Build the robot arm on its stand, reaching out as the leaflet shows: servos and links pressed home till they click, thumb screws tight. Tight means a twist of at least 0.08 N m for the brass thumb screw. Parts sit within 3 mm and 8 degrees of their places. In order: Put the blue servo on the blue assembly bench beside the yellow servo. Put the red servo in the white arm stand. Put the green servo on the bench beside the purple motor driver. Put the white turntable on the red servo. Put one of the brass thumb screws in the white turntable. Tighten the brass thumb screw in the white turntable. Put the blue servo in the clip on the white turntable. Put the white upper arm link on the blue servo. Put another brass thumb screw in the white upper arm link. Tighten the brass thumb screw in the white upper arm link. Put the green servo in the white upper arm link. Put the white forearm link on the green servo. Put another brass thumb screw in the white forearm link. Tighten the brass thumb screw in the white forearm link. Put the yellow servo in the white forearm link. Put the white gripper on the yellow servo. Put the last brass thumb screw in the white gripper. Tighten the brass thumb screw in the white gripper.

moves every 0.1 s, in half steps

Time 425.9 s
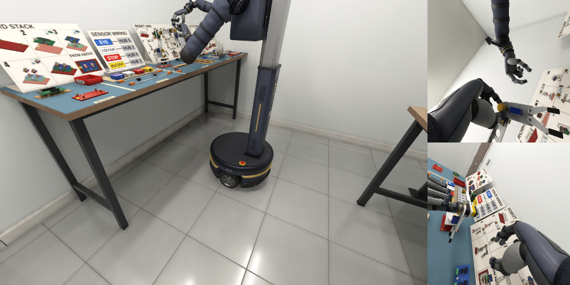C534 R428507676477597489413474457033t515523624i523571625m506571625r490540566l479539560e535486687 L431513636412501547472579446005t515468624i515438625m507456567r490460560l479461554e466538521

L500500500412500547500t501490497i501509497m500500497r500499497l500499498e425424454
L500500500415502547500i501508498m500500497l500499498e421402469
L501498501416502545500t500491498r500499498
L501498501414500544500i501508498m500499498r500499498l500499498e420350508
L501500501413500545500t499492498i501507498r500499499
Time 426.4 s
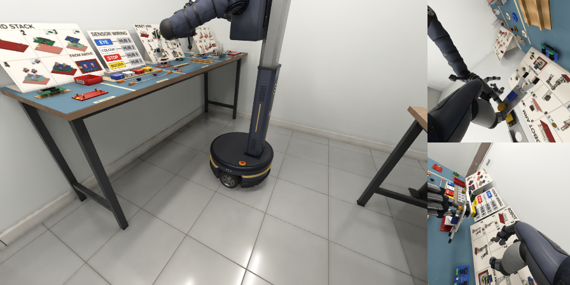C534 R428507676477597489413475457033t515523624i523571625m506571625r490540566l479539560e535486687 L431512636412500547453508412006t516469625i515439625m507456564r490459557l478459552e444508515

L500500500409500547500t499492498i501505499r500498499
L500498500416500542500t499496499i500503499r500499500e475334558
R500500500 L497498497449500524500t500499500i500501500r500500501l500500501
L497498497492500500500t500501500i500499500r500501500
L500500500541500475500t500503500i500499500r500501500
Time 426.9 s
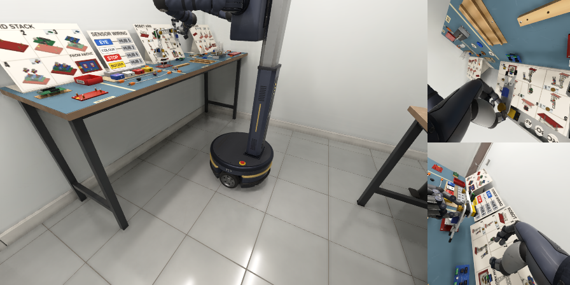C534 R428507676477597488413474457033t515523624i523571625m506571625r490540566l479539560e534486687 L431512636412500548458454422008t516469625i515437626m507455563r490458557l478459552e438478523

L500500500577500456500t500504500i500497500
R498500496 L499500499588498453500t500505500i500496500m500501501e540668450
L499500499587498455500m500502504r500502503l500500502
L501500501586500456500m500501507r500501506l501502505e583664486
R504500504 L501502501587500457500m500501507r500500505l501501503e595648508
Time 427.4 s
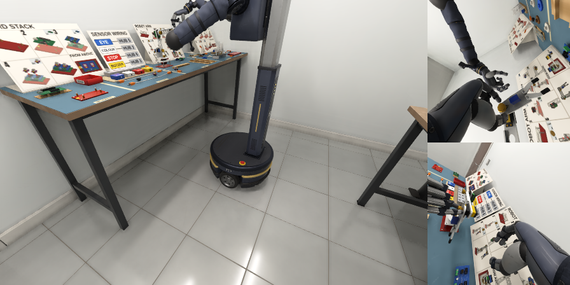C534 R428507676477597489413475457033t515523624i523571625m506571625r490540566l479539560e534486687 L431512636412502547458543420015t516475625i515433626m507457568r490460561l478460555e451520514

L500502500588498456500t499493500i500505500m499499508r500499507l501502506e595618526
L501502499588498453500
R499500499 L500502497587498455500t500496499i500502499e564556552
R500500500 L501502499560500473500t501488497i502511497m500500499r500500499l500499500
L503500500521500492500t500499500i500502500m501500500r499500500l500499500
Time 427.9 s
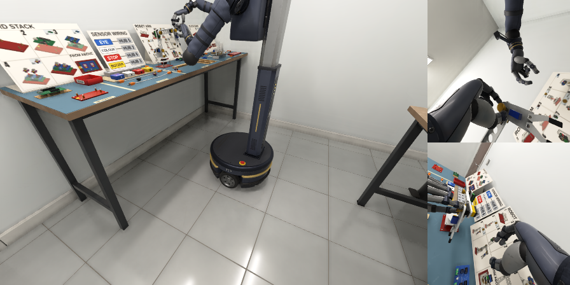C534 R428507676477597489413474457033t515523624i523571625m506571625r490540566l479539560e535486687 L431513636412501548483593467006t515468624i516438625m506456574r490460565l479461559e469540523

L500498500472498516500t500496499i500503499
L500498500430500539500t502489497i501510497m500500498r500500498l500500499e448456456
L499498499413500548500t502484495i502514495m500500497r500500497l501500497e414416449
L499500499412500547500t501487496i502511497e410396462
L501500501413502545500t500487496m500500497r500500497e415380480
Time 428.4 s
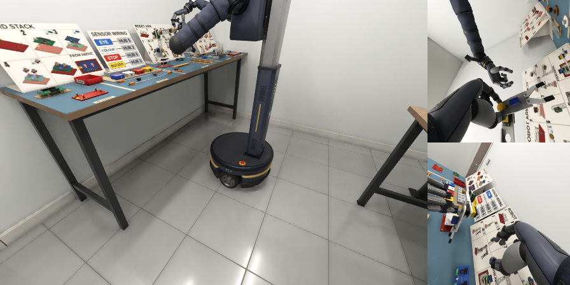C534 R428507676477597489413475457033t515523624i523571625m506571625r490540566l479539560e535486687 L431513636412500547458541419005t516468624i516438625m507456571r490460563l479460557e454525515

L504500501413502545500t499488496m500500497r500500497l501500498
L503500500412502547500i501510497m500500497l500500498e430336521
L501500501409502547500t499489497i501509497m500500497r500500497l500500498
R501500501 L501498501410500546500t499491498i501507498l500500498
L501498499438498530500t499497499i501503499m500500499r500500499l501500500
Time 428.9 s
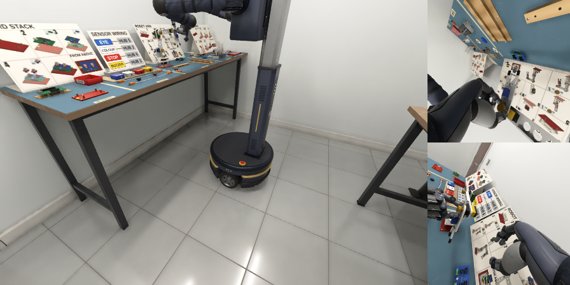C534 R428507676477597489413475457033t515523624i523571625m506571625r490540566l479539560e535486687 L431513636412499547459452423005t518468624i516438625m507456567r490460559l479460554e438482522

L500498500478500510500t498501500i501500500m500500502r500500502l500500501
L501498501526500483500t497503500i500498500r500500502
L501498501567500461500t498503500i500497500l500500501e512624451
L501500499588500453500t499503500i500496500e531662447
L500500500592498451500
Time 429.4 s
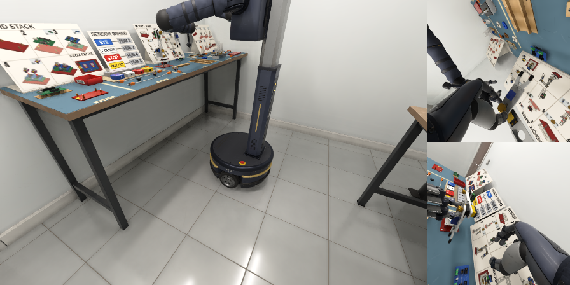C534 R428507676477597489413475457033t515523624i523571625m506571625r490540566l479539560e535486687 L431513636412501547453503412012t516472625i516435625m507456569r490460561l479460555e441499516

L500500500591498453500t499502500m500500501r500500501l501500501e578670479
L499502499587500455500i499499500m500500502r500500502l500500502
L500504497586500456500t499495500i499502500m499500505r500500505l500501504e590622520
R500500497 L497504494590498454500t499494500i499503500e578590539
L497500497593498454500i500504500
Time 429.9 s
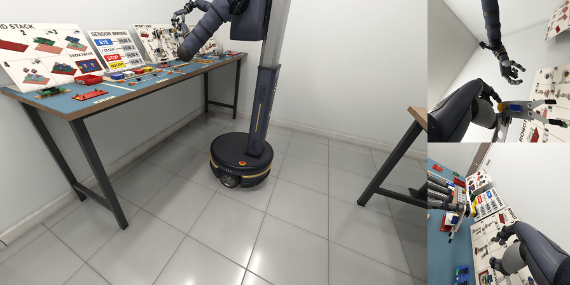C534 R428507676477597489413474457033t515523624i523571625m506571625r490540566l479539560e535486687 L431513636412501547474583450008t515469625i515435625m506456574r490460566l478461559e462535518

L501500499566498468500i500504500m500500501
Lt501493498i501506499
R501498501 L501500501478500512500t502483494i502514495m500500497r500500497l501499498e484488485
L500500500434500534500t503480493i503516494e454462456
L500498500413500545500t502482494i502514495m500500497r500500497l501499497e435436449
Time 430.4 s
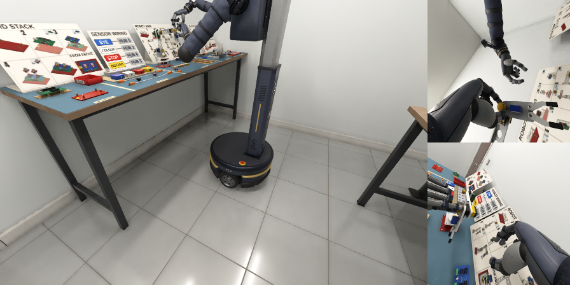C534 R428507676477597489413475457033t515523624i523571625m506571625r490540566l479539560e535486687 L431513636412501547469573440005t518467624i516438625m506456572r490460563l479460557e463536519

L501498501412502547500t500487496i502511497m500500497r500500497l501500498e424414461
R501502501 L503500503415502547500t496487496m500500497r500500497l500500498e417388476
L503500503415502547500t494485495i502513496m500500497r500500497l500500498
L499498501413500545500t494487496i501510497m500500497r500500497l500500498
L501496501412500547500m500500497l500499498e443326540
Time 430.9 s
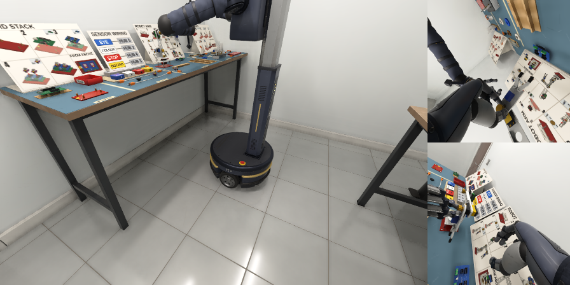C534 R427507676477597489413475457033t515523624i523571625m506571625r490540566l479539560e535486687 L431513636412500547453489412003t519466624i516440625m506456567r490460559l479460554e443504515

L503494500409500547500t494487496m500500497r500499497l500499498
L501492499431500535500i502509497m500500497l500499498
L503492503470500516500t493491496i502508497m500500497l500499498
Lt491494498i501506498m500499498r499499499
L503490503500500500500t491496498i500505498
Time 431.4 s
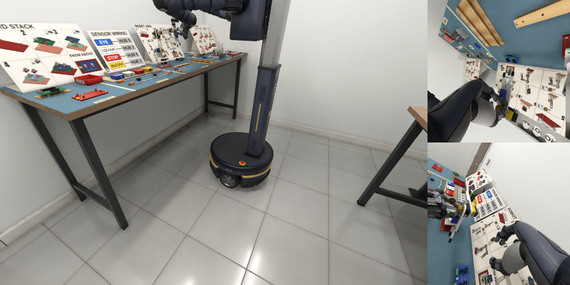C534 R427507676477597489413475457033t515523624i523571625m506571625r490540566l479539560e535486687 L430514635412501547460447426000t520463623i516441624m506455563r490459557l478459551e438478524

Lm500499499r499499499
Li501504499r500498499
Lt493497499r500499499
L506490505503500500500t497498499i501502499
L506490505506500500500t499500500i499500500r500501501
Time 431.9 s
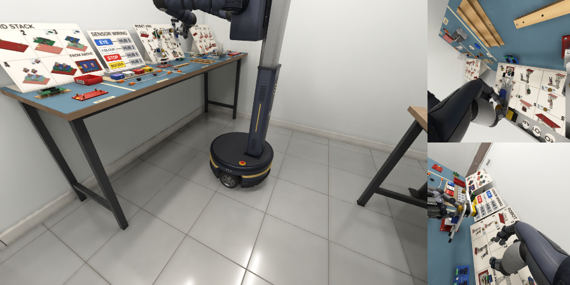C534 R427507676477597489413475457033t515523624i523571625m506571625r490540566l479539560e535486687 L430514635412501547460447426001t520463623i517441624m506455563r490458556l478458551e438477524

L506492505507500498500t499501500i499498500
L504492504507500498500t498503500i499497500
L504492504529500486500t498504500i500496500
L504496504562500467500t495503501m500501503r500501502l500501502
L501498501581500458500t494491498i501507499m500502511r500501508l501502507e529650450
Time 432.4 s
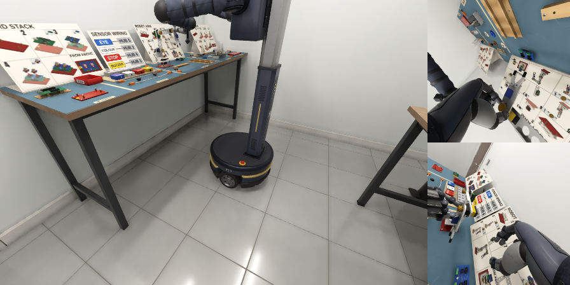C534 R428507676477597489413474457033t515523624i523571625m506571625r490540566l479539560e535486687 L431512636412501547453481414010t519470625i516436625m506455564r490459558l478459552e439490519

R497498497 L497500497586500456500t496479494i502517495m500501507r500500505l501502505
L498502496564500468500t500468487i504527489m500500502r500499501l501500501
R501500501 L501502499529500486500t503465484i506531485m500500497r500500497
Lt505468486i505530486m500500497r500500497
L499502501500498503500t504471487i502527488m500500497r500499497l500499498
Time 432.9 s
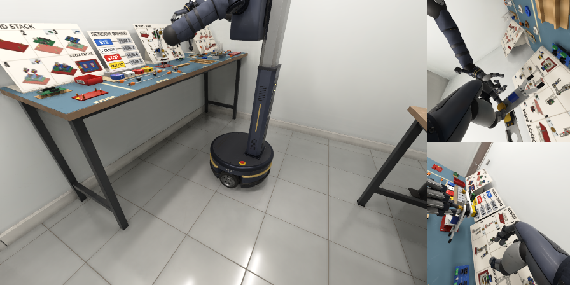C534 R428507676477597489413474457033t515523624i523571625m506571625r490540566l479539560e534486687 L431513636412501547454522414004t515466624i516439625m507456567r490459560l479460554e448515513

L500500500486500509500t504476490i503522491m500500497r500499497l500499498
L500500500470500516500t504484494i501514495m500500497e469438507
L499500501460500520500t503490497i500508498m500500497r500499497l500499498
L499500501457500523500t502488496i501509497m500499498
R503500503 L501500501456500522500t501487496i502512496l500499498
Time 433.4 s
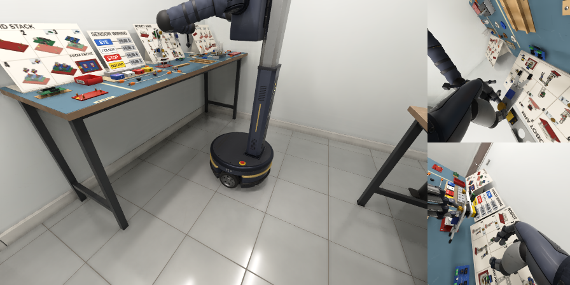C534 R428507676477597489413474457033t515523624i523571625m506571625r490540566l479539560e534486687 L431513636412500547453486413005t519467624i515437625m507456563r490457556l478458551e441500516

R501500501 L501500501456500522500t499485495i502514495m500499499
L500500503456500522500t499483494i503517494e486410533
L499500501456500522500t498478492i503521492
L499500499467500516500t498477492i504522492
L499502499483500507500t496477491i504522491
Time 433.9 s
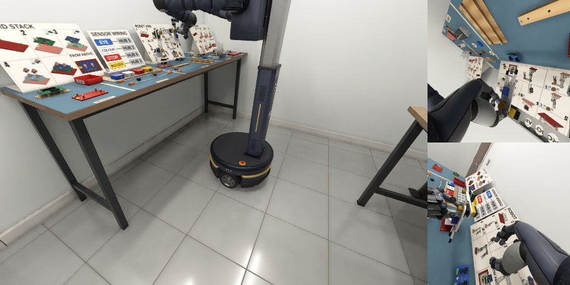C534 R428507676477597489413474457033t515523624i523571625m506571625r490540566l479539560e535486687 L431512636412500548459449425003t523465624i515438625m507455562r490457555l478458550e438479523

Lt495479492
Lt494481492i504520492
Rt500499500i500501500m500501500 Lt495484494i503518493
R521496495500504500500t500490500i500509500m500509500 Lt497492497i502509497
R553488486500510500500t500485500i500514500m500514500 Lt500499500i500499500
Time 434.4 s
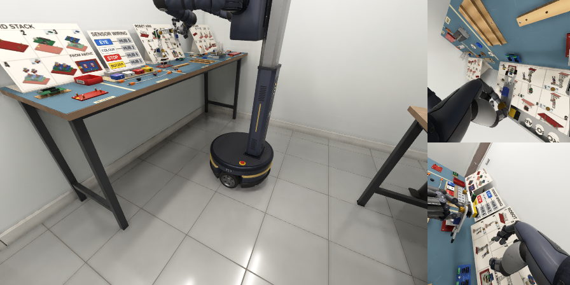C534 R431506675477597489412475459043t515518624i524576625m506576625r490540566l479539560e537486689 L431512636412501548459448425004t522466624i515437625m507455562r490457555l478458550e438477524

R584482479500514500500 L515500487t500501500i500498500
R605478471500518500500 L544498472t501502500i500497500
R613478467500522500500e615484531 L566494454t501504500i500497500
R610482470500520500500e610480521 L573490440t498507500m500501504r500500503l500502503
R591484474499516499500e587482511 L570488431t495507500m500501506r500501504l500501503
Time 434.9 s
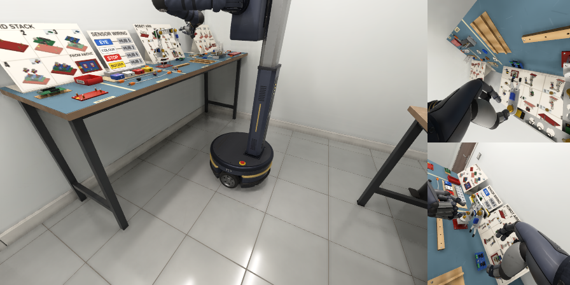C534 R459501668474597494407474475062t515508624i524585625m506585625r490540566l479539560e565483697 L446511625412501548459448425011t522471624i515433625m507456564r490458557l478459552e438478520

R567486480499512499500 L562488429t494504500r500502508l500501504
R539490487499508499500 L548492438t495510500i500491500m500500506r500501504l500501502e500500476
R517496493 L536494451t497517500i500483500r500500504l501503504e501496484
L523494472t498517500i499483500m499499504r500500502l501502503
L509498490i500489500m499500504l501501503
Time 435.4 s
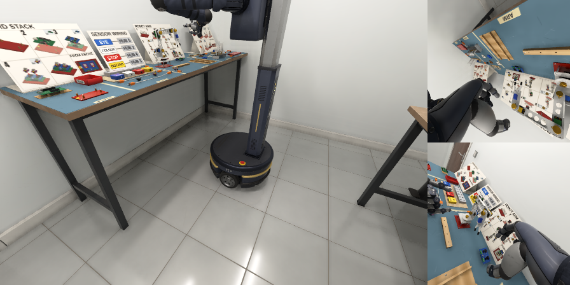C534 R467500665475597495405474480063t515508624i524585625m506585625r490540566l479539560e575481698 L456509612412501548459448425038t515489624i515417625m506456572r490459564l479461557e438478514

Lr499500502
R500498500 L500500500l500500502
Lr500500502
Lr500501501
R500500500
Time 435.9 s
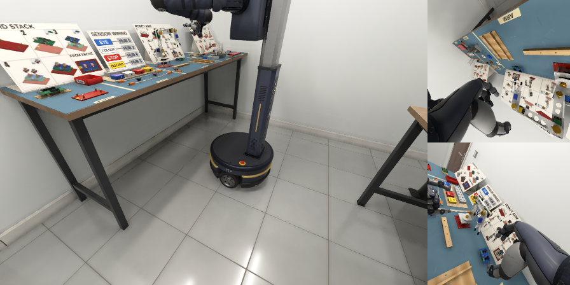C534 R467499665475597495405474480063t515508624i524585625m506585625r490540566l479539560e575481698 L456509611412501548459448425042t515492624i515414625m506456574r490460566l479461559e438478514

hold
hold
hold
hold
hold
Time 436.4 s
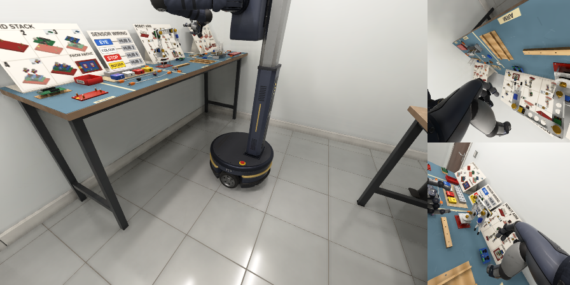C534 R467499666475597495405474480063t515508624i524585625m506585625r490540566l479539560e575481698 L456509612412501548459448425042t515492624i515414625m506456574r490460566l479461559e438478514

done
